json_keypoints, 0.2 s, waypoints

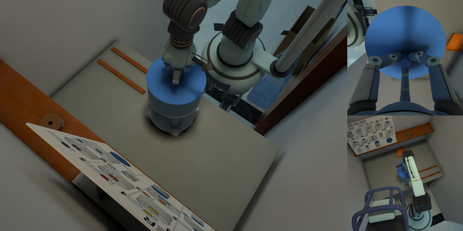R 345 -39 285, 0 0 -100, 87 -49 0, 19, tips 0 -17 145, 15 9 145, -16 9 146. Base. Camera 713 192 916, -36 -22 -91, -62 79 6
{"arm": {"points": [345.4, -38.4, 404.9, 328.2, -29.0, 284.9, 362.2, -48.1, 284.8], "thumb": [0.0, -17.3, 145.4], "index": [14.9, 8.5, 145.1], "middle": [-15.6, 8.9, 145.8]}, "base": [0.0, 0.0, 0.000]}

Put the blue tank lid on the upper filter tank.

{"arm": {"points": [345.4, -38.5, 401.1, 334.5, -32.6, 281.2, 356.0, -44.6, 281.1], "thumb": [0.0, 1.3, 135.6], "index": [-6.8, -3.4, 131.4], "middle": [8.3, -5.9, 129.8]}, "base": [-0.1, -0.1, 0.000]}
